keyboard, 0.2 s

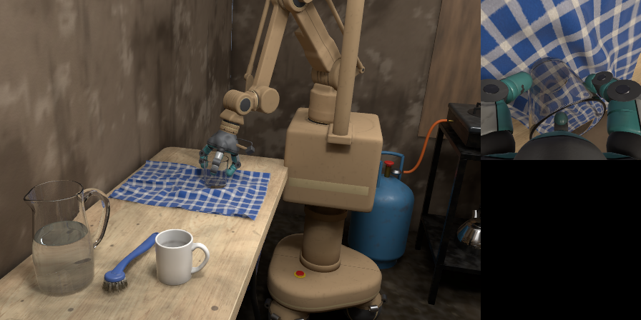R -57 530 1345, -28 93 -22, -86 -35 -37, 73, tips 0 -50 119, 39 22 119, -40 23 119. Camera 592, 1 35 94, 100 -4 0

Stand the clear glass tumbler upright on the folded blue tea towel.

> r2 x15
